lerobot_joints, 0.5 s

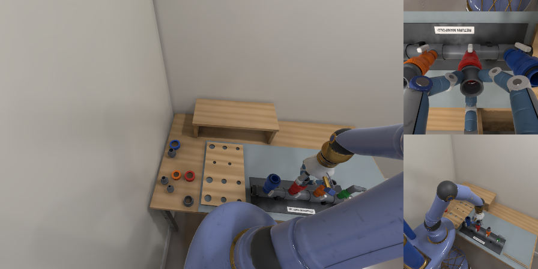R joints 76 22 44 129 -25 37 -74, 334 -213 201, 1 -1 -100, 50 86 -1, 26, tips 0 -19 145, 19 10 145, -19 12 146. Torso joints 585. Base. Camera 15 158 843, 61 6 -79, 10 -100 0
{"j1.pos": 76.1, "j2.pos": 21.6, "j3.pos": 43.5, "j4.pos": 128.9, "j5.pos": -25.4, "j6.pos": 37.2, "j7.pos": -74.0, "grip.pos": 18, "thumb_x.pos": 0.0, "thumb_y.pos": -19.4, "thumb_z.pos": 144.9, "index_x.pos": 19.1, "index_y.pos": 9.6, "index_z.pos": 145.3, "middle_x.pos": -18.7, "middle_y.pos": 11.5, "middle_z.pos": 145.5, "t1.pos": 585.1, "forward.pos": 0.0, "left.pos": 0.0, "turn_left.pos": 0.0}

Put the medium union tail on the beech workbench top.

{"j1.pos": 78.1, "j2.pos": 19.4, "j3.pos": 45.4, "j4.pos": 128.3, "j5.pos": -22.4, "j6.pos": 39.4, "j7.pos": -76.6, "grip.pos": 8, "thumb_x.pos": 0.0, "thumb_y.pos": 3.6, "thumb_z.pos": 132.0, "index_x.pos": -12.9, "index_y.pos": -5.4, "index_z.pos": 123.4, "middle_x.pos": 11.3, "middle_y.pos": -7.5, "middle_z.pos": 122.5, "t1.pos": 585.1, "forward.pos": 0.0, "left.pos": 0.1, "turn_left.pos": 0.0}
